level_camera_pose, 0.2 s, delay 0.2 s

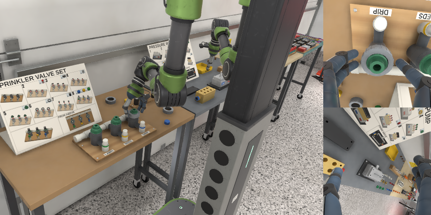R 333 533 1570, -8 71 70, -8 -71 71, 126, tips 0 -75 146, 12 74 147, -12 74 147. L -60 701 1133, 0 100 0, -68 0 -73, 69, tips 0 44 145, 12 -42 147, -12 -42 147. Camera 792, 5 50 86, 99 -11 0
R583633643492571570492429571126t500500500i500500500m500500500 L485675533500600500432500427069t500500500i500500500m500500500

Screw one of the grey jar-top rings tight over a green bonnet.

L485675533500600500432500427036t500482500i500518500m500518500
